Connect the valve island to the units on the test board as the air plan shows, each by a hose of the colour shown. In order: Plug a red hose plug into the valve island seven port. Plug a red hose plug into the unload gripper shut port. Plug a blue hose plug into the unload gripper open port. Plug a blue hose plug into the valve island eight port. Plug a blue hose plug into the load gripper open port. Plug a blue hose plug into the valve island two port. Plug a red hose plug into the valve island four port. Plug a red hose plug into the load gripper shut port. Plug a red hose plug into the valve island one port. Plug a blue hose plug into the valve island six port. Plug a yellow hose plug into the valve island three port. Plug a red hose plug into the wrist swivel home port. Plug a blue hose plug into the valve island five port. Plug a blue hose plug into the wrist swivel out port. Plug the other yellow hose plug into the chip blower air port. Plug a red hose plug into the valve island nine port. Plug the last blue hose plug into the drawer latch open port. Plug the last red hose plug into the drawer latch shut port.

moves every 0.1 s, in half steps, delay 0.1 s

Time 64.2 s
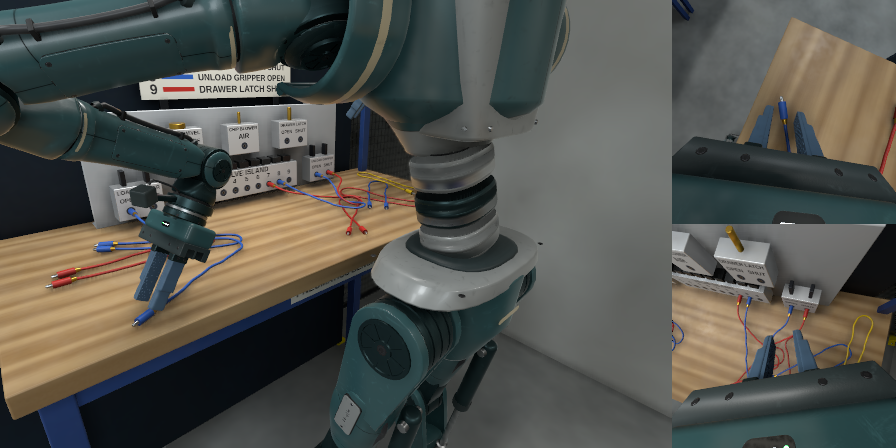C522 R512531524447582521537500593026e615495501 L434583367467584457420500561030e424505328

L499514499
L499508499
L500504500
hold
hold
L500500500500500500470
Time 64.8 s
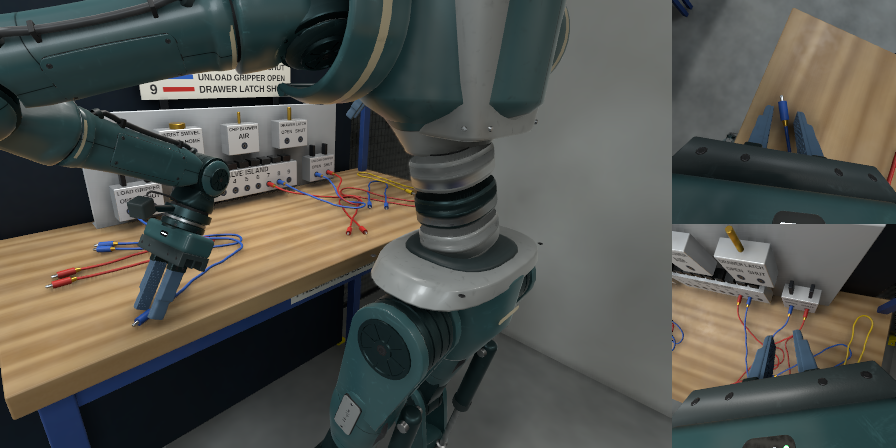C522 R512531524447582521537500593026e615495501 L434585367468585458420500561030e424506328

hold
hold
hold
hold
hold
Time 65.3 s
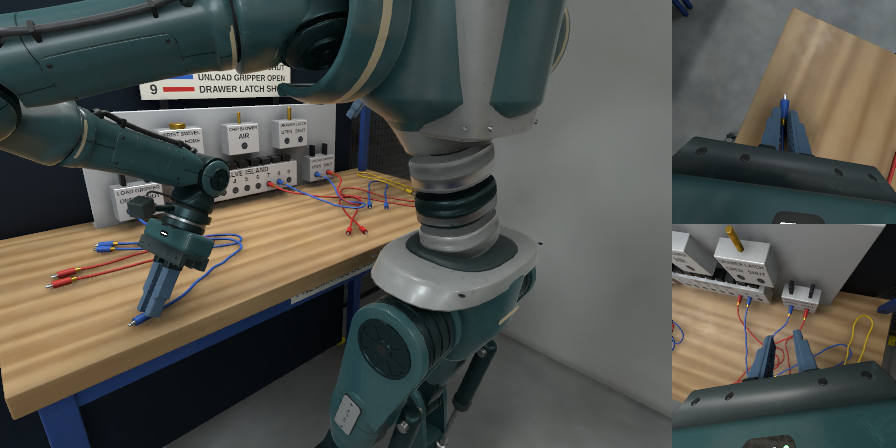C522 R512531524447582521537500593026e615495501 L434585367468585458420500561010e424506328

L500498500
L501492501500502500500
L502482504501506499500
L502470513503512497500
L506460527504520496500
L505460554507530493500
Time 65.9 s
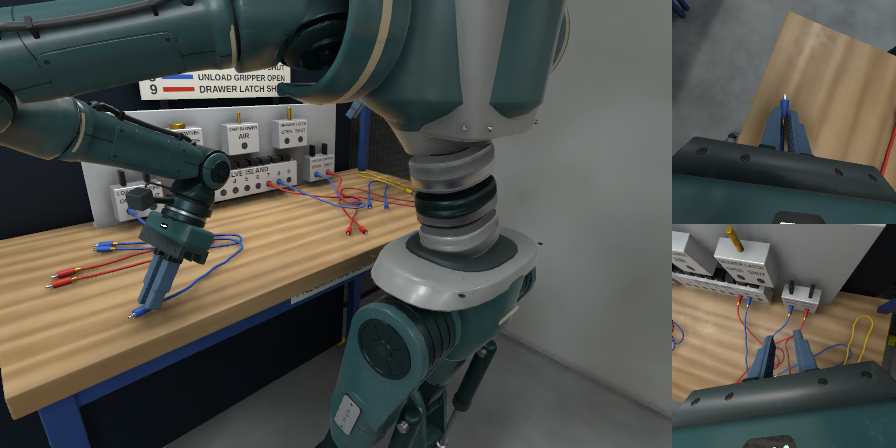C522 R512531524447582521537500593026e615495501 L434583368467585459422500563010e424504327

L507466579511538488500
L506478603512546484500
L509486621513552480500e480500563
L509492627510554480500
L509492627508556483500
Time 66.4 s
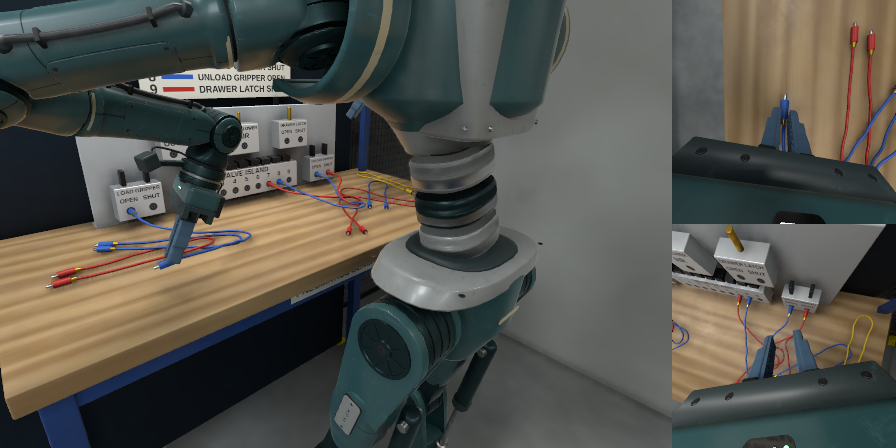C522 R512531524447582521537500593026e615495501 L437573391466592481453501588010e420504337

L508492628505560488500
L505490629503560494500e493500591
L501490630501560501500e497496595
L496490629503560508500e503494589
L493492626505558515500e508494583
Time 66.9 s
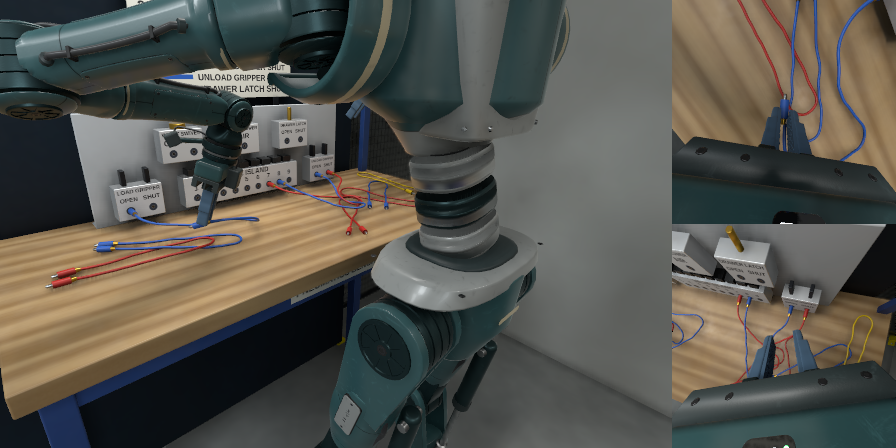C522 R512531524447582522537500593026e615495501 L439570426469595502507500600010e418504360

L489492628508558521500e514494580
L489494625511556524500e516496569
L487500618512552522500e515498554
L481512601514544518500e513502539
L476524583512538514500
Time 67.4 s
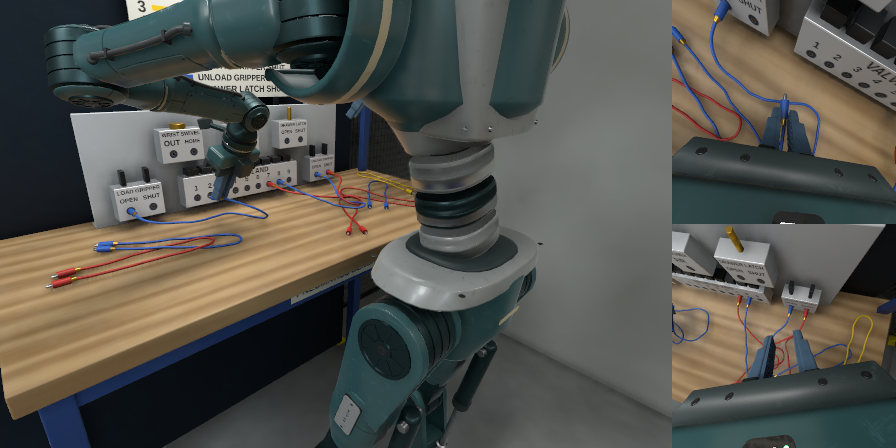C522 R512531524447582521537500593026e615495501 L437568460459587527555500583010e422503381

L476530559507528507500
L476532538504520501500
L480524522
L485514511500504500500
L493506505
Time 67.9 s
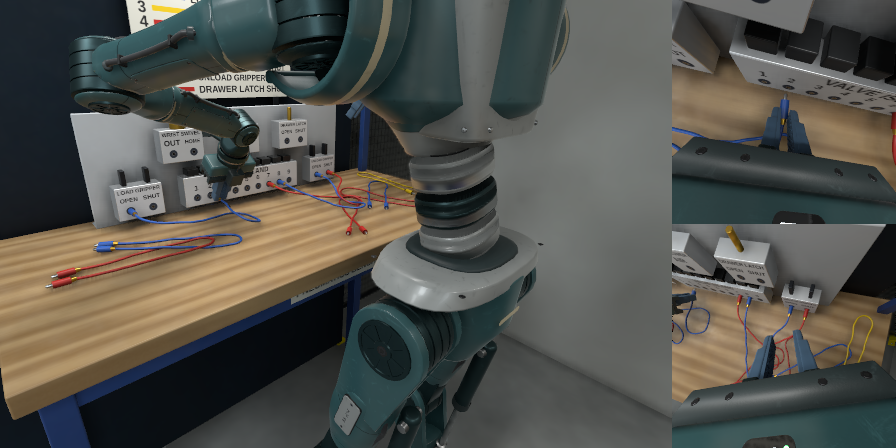C522 R512531524447582521537500593026e615495501 L431575475461582542573500568010e424506386

hold
hold
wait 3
L497500500497500497500
L497498500497500494500
L497496503498500496500
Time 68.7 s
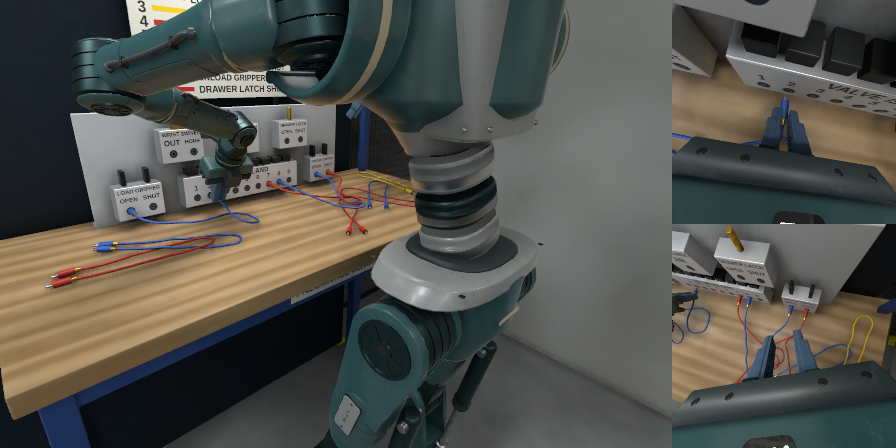C522 R512531524447582521537500593026e615495501 L430576476462583541574500567010e424506386

L494498503499500499500
L493500507
L489500512
L482496516503500503500
L474494522506500505500
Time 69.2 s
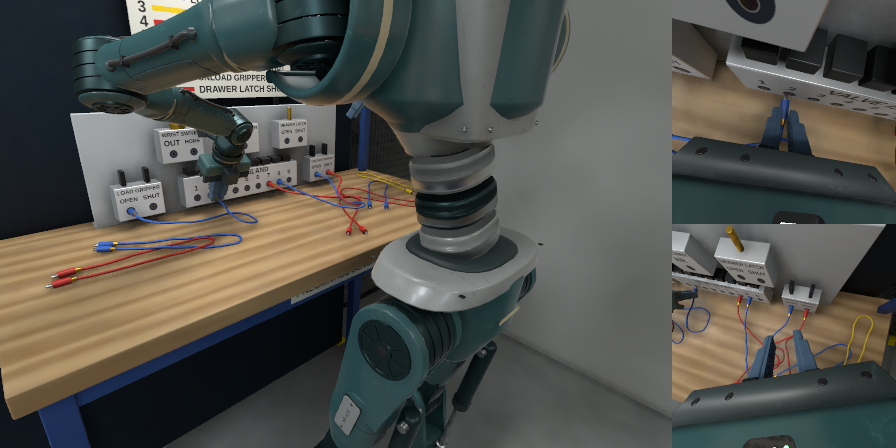C522 R512531524447582522537500593026e615495501 L429575476464585539574500568011e425506387

L469494528507500507500
L466494531
L470492530e503494511
L476492524
L489496512506500505500
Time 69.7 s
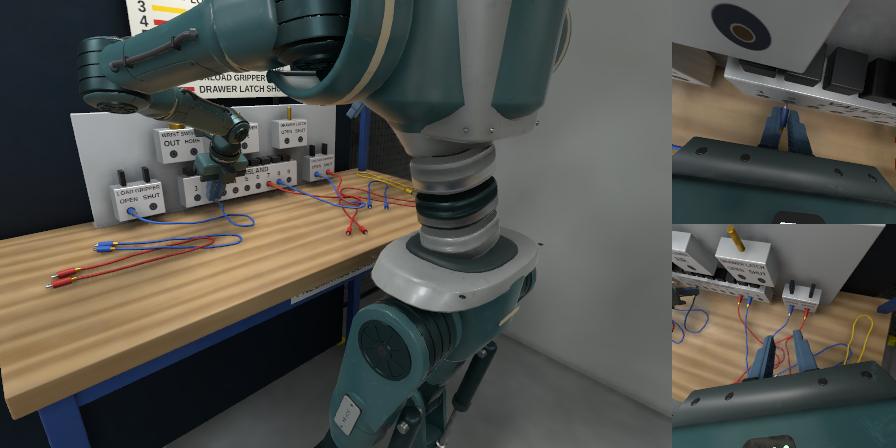C522 R512530523447582522537500593026e615495501 L427575478464585539574500567010e425506388

L504502496501498501500
L505502494
L505502494499500499500
hold
hold
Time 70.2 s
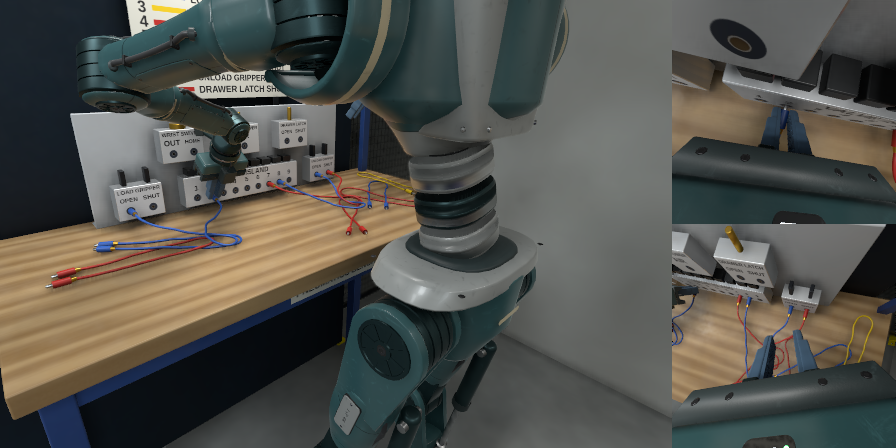C522 R512531524447582521537500593026e615495502 L427575479463584541574500568011e425506388

hold
hold
hold
L503500497
L505500494
L509500490501500501500
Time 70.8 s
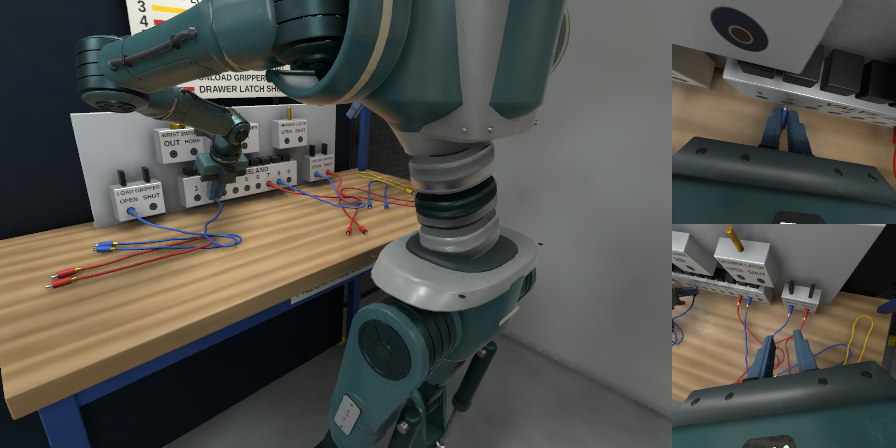C522 R512531524447582521537500593026e615495501 L427575478464584540574500567011e425506388

L514502488
L514502488502500504500
L512502489502500504500
L508502494503500503500
L503500497
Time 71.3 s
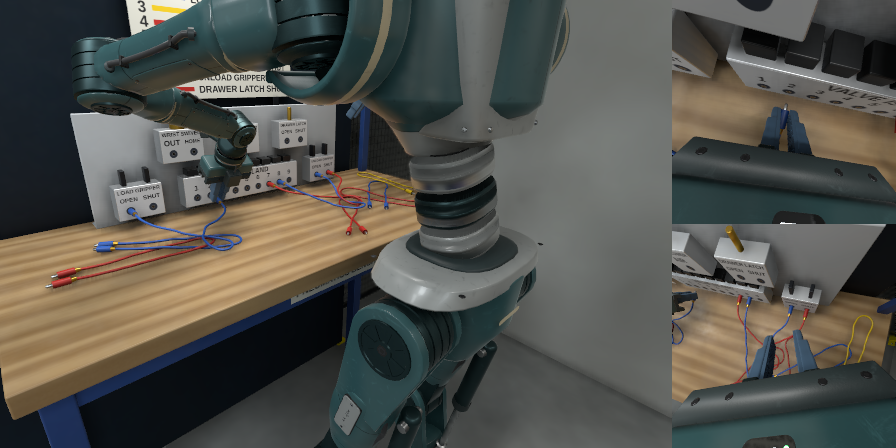C522 R512531524447582521537500593026e615495501 L430575475462583541574500567011e424506386

L501500499
hold
hold
L499498501496500496500
L496496502490500491500
L496494502487500488500
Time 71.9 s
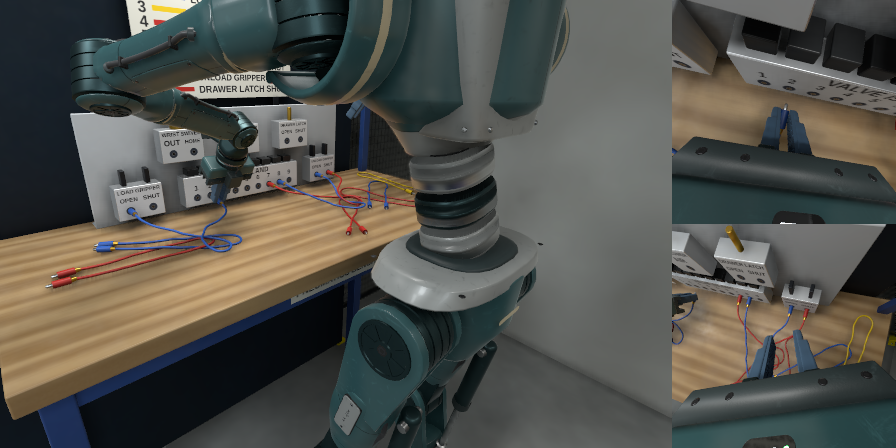C522 R512531524447582521537500593026e615495501 L431576475462583541574500567011e424506386

L497494503487500488500e502482515
L492494512
L487498518
L485500516
L487500515
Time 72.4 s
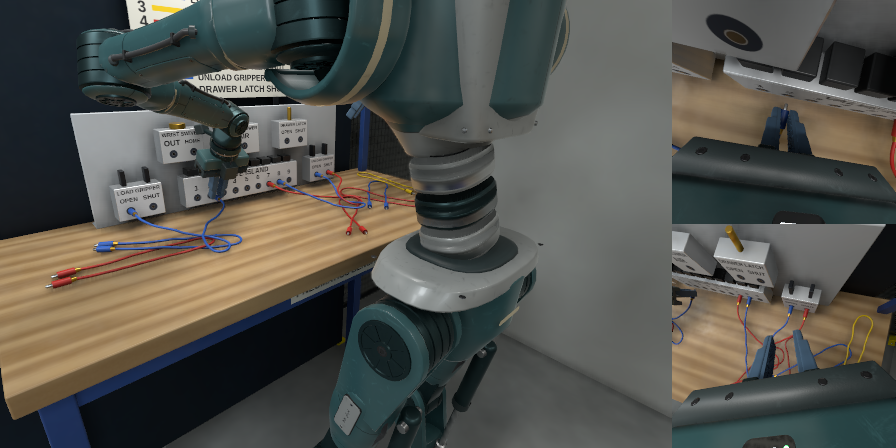C522 R512531524447582521537500593026e615495501 L429574477469589534574500567011e425504389

L491500510
L495500506
L493500507
L492500509
hold
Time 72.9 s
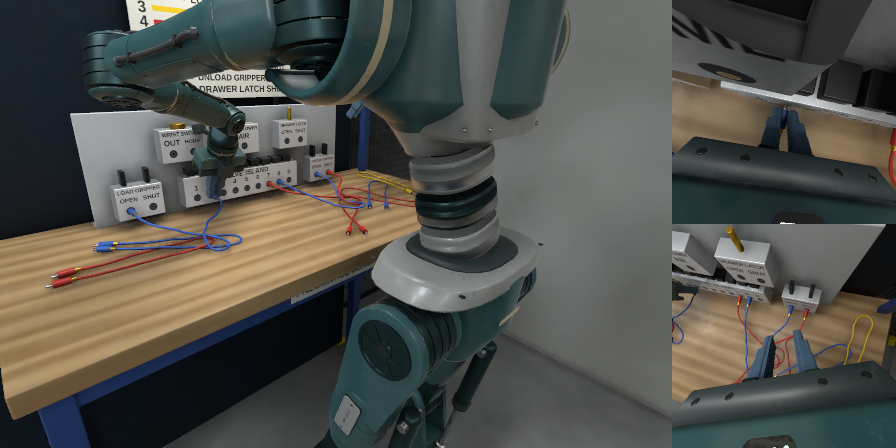C522 R512531524447582521537500593026e615495501 L427574479469589533574501567011e426504391

L492500509
hold
hold
hold
L499502501500500500500
hold
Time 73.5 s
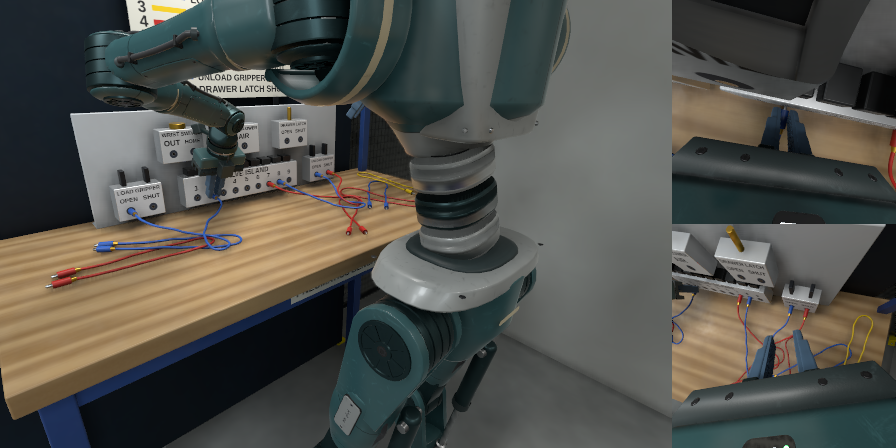C522 R512531524447582521537500593026e615495501 L426574480469589533574501567011e426504391

hold
hold
L500500500
hold
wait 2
L500500500500500500510
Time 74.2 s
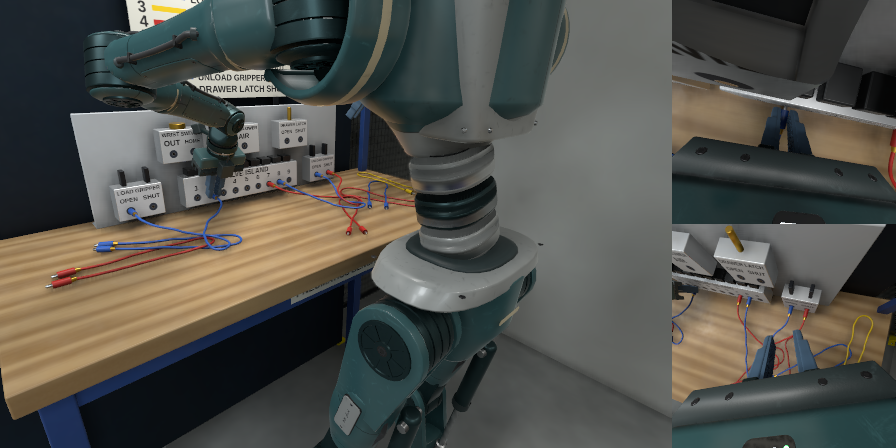C522 R512531524447582521537500593026e615495501 L426574480469589533574501567011e426504391

L500500500500500500507
hold
hold
hold
L503504497
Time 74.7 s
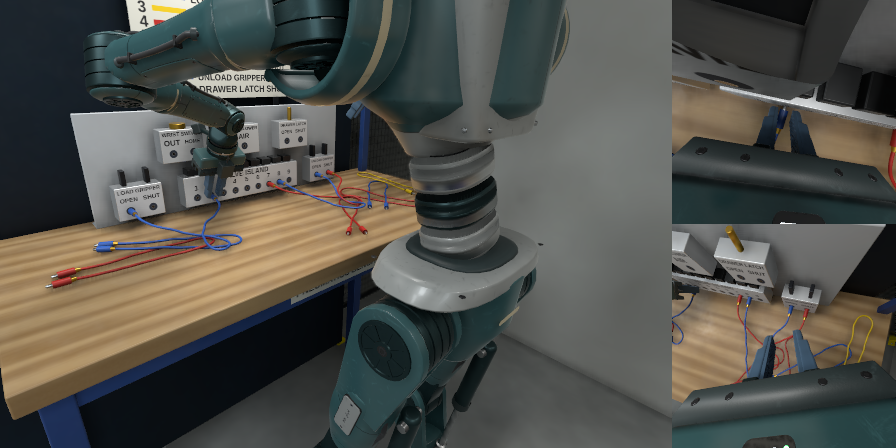C522 R512531524447582521537500593026e615495501 L426574480469589533574501567018e426504391

L504508496
hold
hold
L500500500501500501482
hold
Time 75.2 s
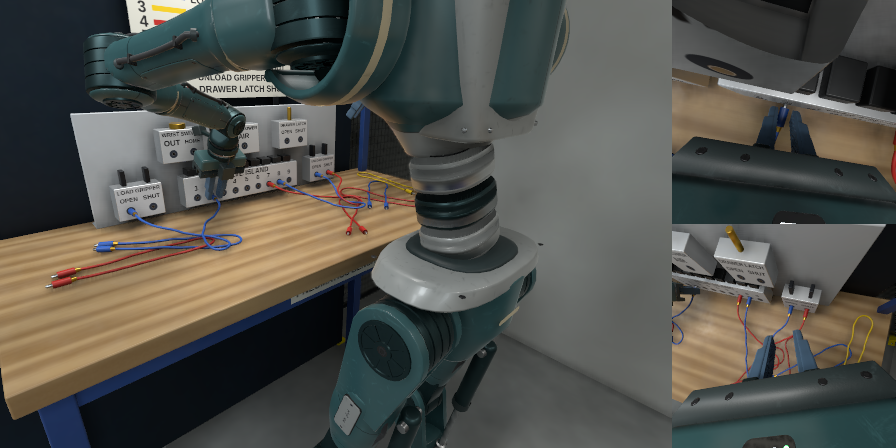C522 R512531524447582521537500593026e615495501 L427575479469589533574501567017e426504391

hold
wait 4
L496500502
L490498508
L485498511
L479496514
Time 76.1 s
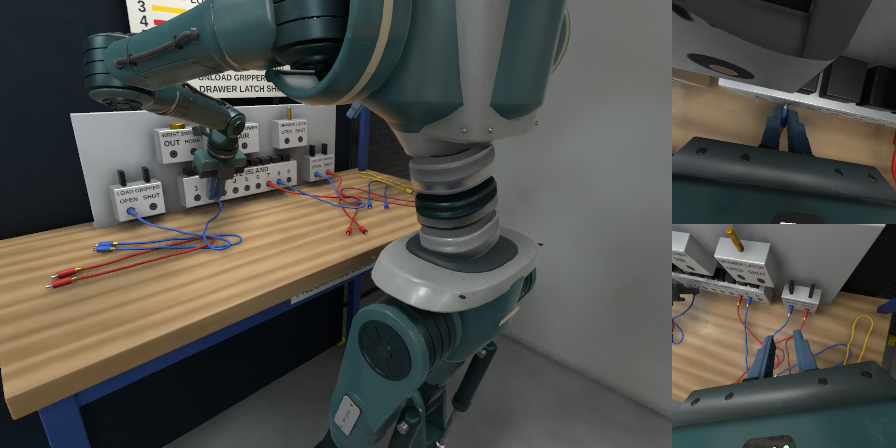C522 R512531524447582521537500593026e615495501 L427575479469589533574501567011e426505391

L478496515
hold
L489498506
L503502494
L507502493
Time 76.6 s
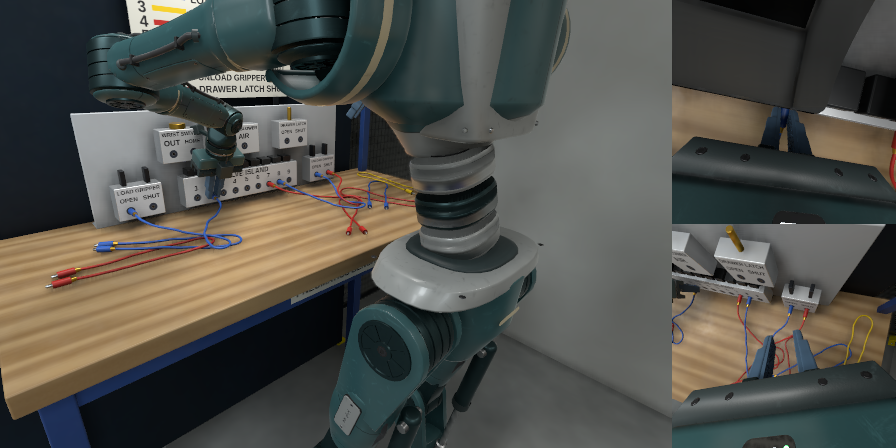C522 R512531524447582521537500593026e615495501 L426575480470590533574500567011e426505391

L507502493
L507502493
hold
L501498499500500500500
hold
hold
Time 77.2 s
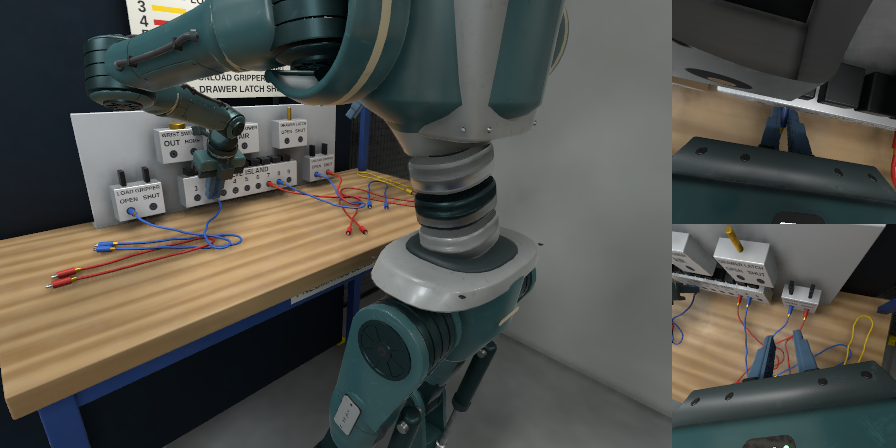C522 R512531524447582521537500593026e615495501 L426575480468588535574500567011e426505390

hold
hold
L500500500
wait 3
L500500500500500500515
hold
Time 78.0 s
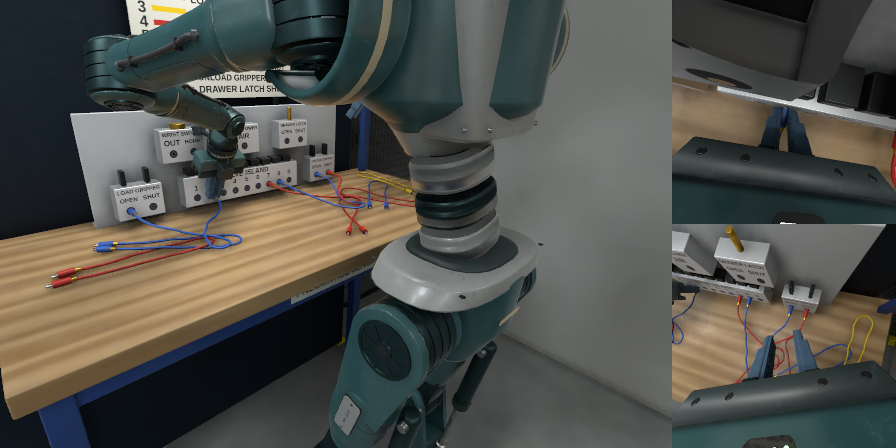C522 R512531524447582521537500593026e615495501 L426575480468588534574500567011e426505390

hold
hold
R500502497499498499500 L503498497
R499508486498492496500 L508492491499502499500
R501516469498482490500 L512484484
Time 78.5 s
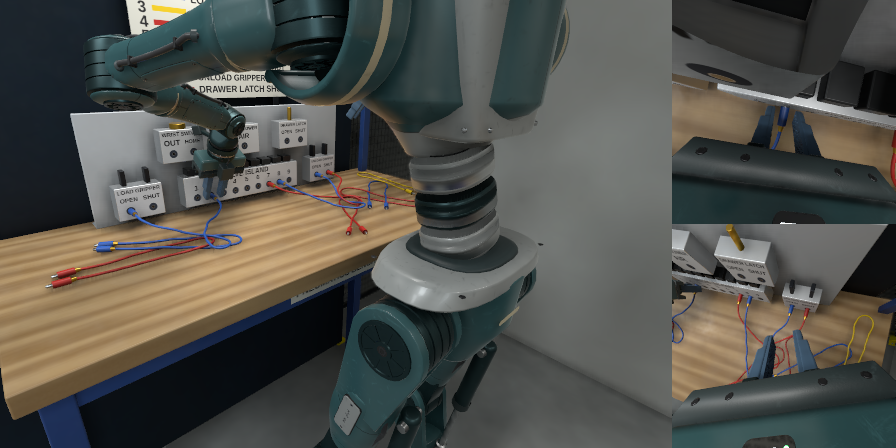C522 R512531524447582521537500593026e615495502 L426575480468588535574500567026e426505390

R504528445496466483500 L512470478499504499500
R505538426495452476500 L511456470500508500500
R504548409497440473500 L501442455500514500500
R504556401499432475500 L489434441501518501500
R504558401502428480500 L475430426504520501500e470456405
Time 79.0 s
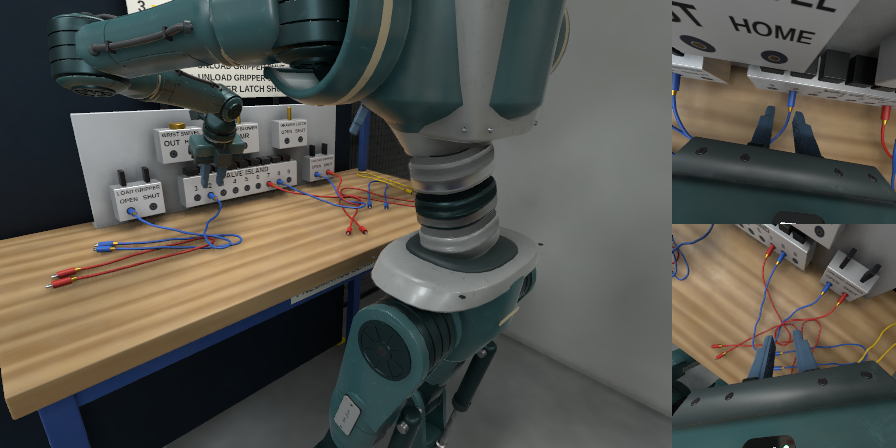C522 R513541505460592499495499600026e611497504 L428564470471588537580501561026e421500382

R501560401502426489500 L466430415506522503500e475456382
R495560398500426497500 L462428411506524503500e485462373
R492560396496426504500 L459428411504524501500e498470371
R491558394489426512500 L459428411506524500500e509472371
R492558393481428515500 L462432414507524501500
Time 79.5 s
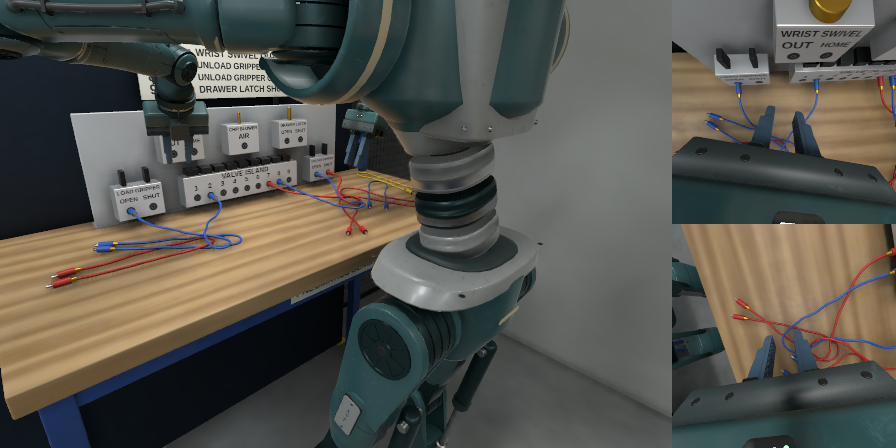C522 R511558477474593476432500573026e601504506 L418544447477585547591501542026e416490351

R494558397475432515500 L467440427507520501500
R495558404475438513500 L473454443504516501500
R496552427481448509500 L483470465503510500500
R499546448486458506500 L489484482
R500532470492474503500 L494494492500502500500
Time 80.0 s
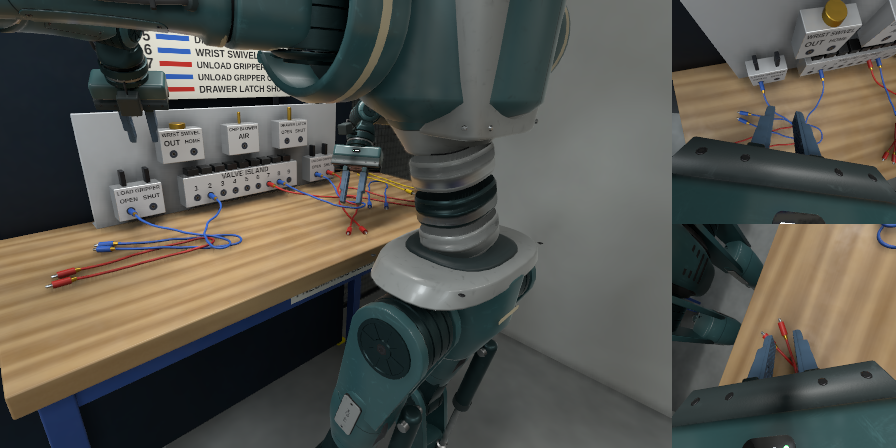C522 R510573453486583446403500525026e590517504 L411532432483583554596500529026e422486327

R501520487496486502500
R500510497500494500500 L499500499
R500504500
hold
R500500500500500500500
R500500500
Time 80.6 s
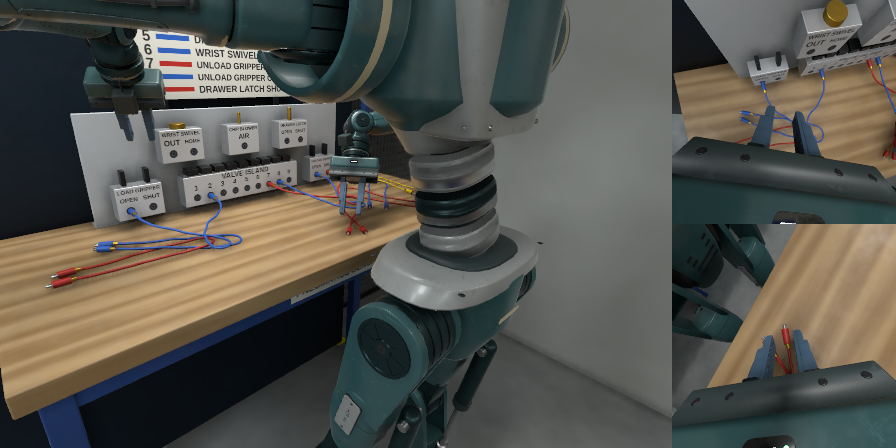C522 R510577450491582443401500515026e586521503 L411531431484583554596501528026e423486326

hold
R500502500
R499510499
R500518497
R500528494
R501532493e494510497
R501530493
